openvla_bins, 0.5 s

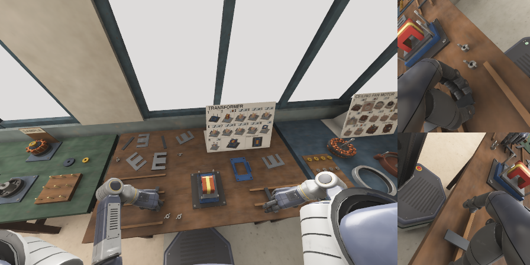R 366 345 612, 1 67 74, -99 10 -8, 96, tips 15 -12 123, 24 105 124, 7 106 126, -10 40 66, -21 39 59. L -215 362 636, 0 67 74, -100 1 -1, 13, tips 15 -33 124, 23 -61 125, 5 -61 125, -10 -40 59, -21 -40 53. Base. Camera 1541, 0 -65 -76

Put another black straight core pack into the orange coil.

128 128 128 128 128 128 255 128 128 128 128 128 128 128 128 128 128 128 128 128 128 128 128 119 119 128 128 128 0 128 128 128 128 128 128 128 128 128 128 127 127 128 127 127 128 128 128
